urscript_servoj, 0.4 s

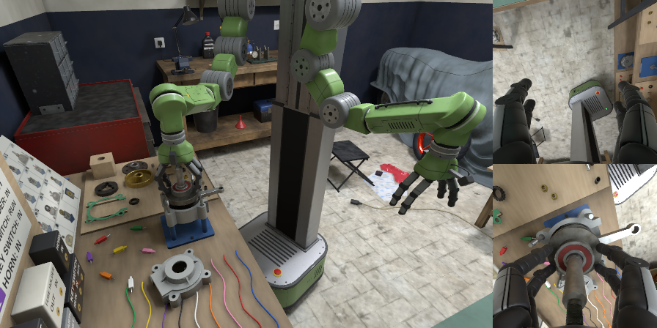R joints -29 26 22 56 132 132 21, 543 61 160, 0 0 -100, -76 65 0, 65, tips 19 -41 147, 18 40 147, -18 40 147, -18 -40 147. L joints 85 -17 53 76 58 -145 121, 114 573 157, 0 0 -100, 85 -53 0, 126, tips 18 74 147, 18 -74 147, -18 -74 147, -18 74 147. Torso joints 801. Base. Camera 864 680 645, -58 -62 -52, -73 69 -1
servoj([-0.5058, 0.4579, 0.3822, 0.9833, 2.3067, 2.2957, 0.3697]) # right
rq_move(123) # right
set_thumb([0.019, -0.041, 0.147]) # right
set_index([0.018, 0.040, 0.147]) # right
set_middle([-0.018, 0.040, 0.147]) # right
set_ring([-0.018, -0.040, 0.147]) # right
servoj([1.4858, -0.2977, 0.9174, 1.3278, 1.0108, -2.5290, 2.1112]) # left
rq_move(0) # left
set_thumb([0.018, 0.074, 0.147]) # left
set_index([0.018, -0.074, 0.147]) # left
set_middle([-0.018, -0.074, 0.147]) # left
set_ring([-0.018, 0.074, 0.147]) # left
set_torso([0.801])
set_base([0.000, 0.000, 0.0000])

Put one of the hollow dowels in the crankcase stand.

servoj([-0.5059, 0.4445, 0.4505, 0.9838, 2.2380, 2.3954, 0.3016]) # right
rq_move(120) # right
set_index([0.018, 0.041, 0.147]) # right
set_ring([-0.018, -0.041, 0.147]) # right
set_base([0.000, 0.000, -0.0001])
